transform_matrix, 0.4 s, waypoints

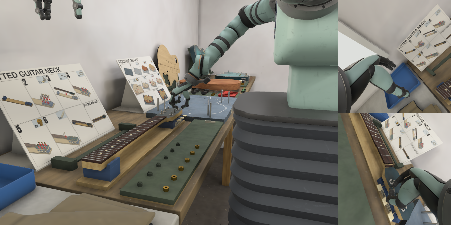R 415 -303 66, 0 0 -100, 88 47 0, 6, tips 15 25 91, 15 48 92, 5 38 54. L 501 254 389, 0 0 -100, -100 0 0, 70, tips 12 2 105, 18 -80 105, 3 -81 105. Base. Camera 77 774 329, 32 -92 -24, -94 -33 0
right matrix: -0.468 0.883 0.001 0.415 0.883 0.468 0.004 -0.303 0.003 0.002 -1.000 0.066; gripper: 0.006; thumb: 0.015 0.025 0.091; index: 0.015 0.048 0.092; middle: 0.005 0.038 0.054
left matrix: -0.003 -1.000 0.004 0.501 -1.000 0.003 -0.001 0.254 0.001 -0.004 -1.000 0.389; gripper: 0.070; thumb: 0.012 0.002 0.105; index: 0.018 -0.080 0.105; middle: 0.003 -0.081 0.105
base: 0.000 0.000 0.000

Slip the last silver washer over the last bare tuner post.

right matrix: -0.468 0.884 0.001 0.435 0.884 0.468 0.002 -0.320 0.002 0.002 -1.000 0.066; gripper: 0.000; thumb: 0.015 0.029 0.090; index: 0.017 0.044 0.090
left index: 0.017 -0.080 0.105
